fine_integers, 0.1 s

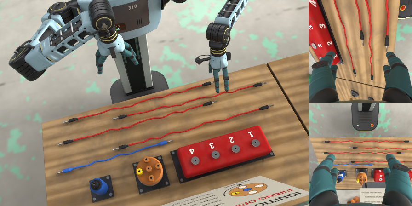R 339 -76 1152, 0 0 -100, 0 100 0, 112, tips 19 -66 131, 19 66 131, -19 66 131, -19 -66 131. L 401 315 950, 33 3 -94, -93 17 -32, 112, tips 19 66 131, 19 -66 131, -19 -66 131, -19 66 131. Base. Camera 907 -48 1878, -45 7 -89, 27 96 -6
33949,-7606,115216,3,-31402,33,11170,1858,-6584,13116,1857,6568,13122,-1857,6568,13122,-1857,-6568,13122,40137,31531,95021,-18354,21767,-2792,11170,1856,6603,13109,1857,-6610,13105,-1857,-6611,13105,-1857,6599,13110,0,0,0

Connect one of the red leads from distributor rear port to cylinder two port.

33961,-7591,115214,4,-31413,20,11170,1858,-6583,13117,1857,6567,13123,-1857,6567,13123,-1857,-6567,13123,35369,31093,94997,-21358,22158,-726,11170,1856,6609,13105,1857,-6613,13101,-1857,-6612,13102,-1857,6610,13103,-10,-8,0
